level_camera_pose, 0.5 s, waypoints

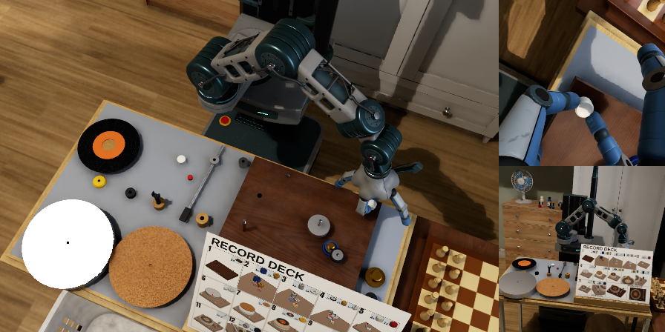R 330 1211 510, 13 99 -10, -60 1 -80, 18, tips 0 -17 157, 97 0 156, 0 20 157, -98 0 156. Base. Camera 2053, 1 89 45, 100 -1 0
R582803378513599490440501420018t500500500i500500500m500500500r500500500 B500500500

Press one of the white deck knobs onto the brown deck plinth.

R583804377512599491440501420004t500505498m500491496
